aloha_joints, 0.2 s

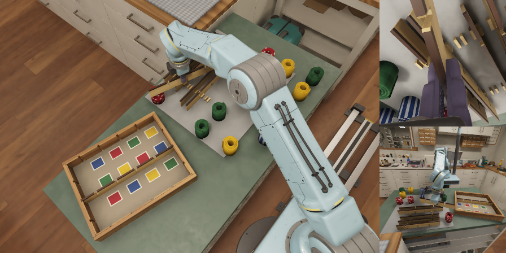R joints 19 57 9 60 -29 74 -99, 705 -171 124, 0 0 -100, 93 -38 0, 4. Torso joints 530. Base. Camera 260 213 910, 34 -29 -89, -75 -66 -7
[0.332, 1.001, 0.161, 1.048, -0.512, 1.298, -1.721, 0.05, 0.530, 0.000, 0.000, 0.000]

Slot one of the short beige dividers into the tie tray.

[0.256, 0.966, 0.131, 1.120, -0.467, 1.247, -1.501, 0.00, 0.530, 0.000, 0.000, 0.000]
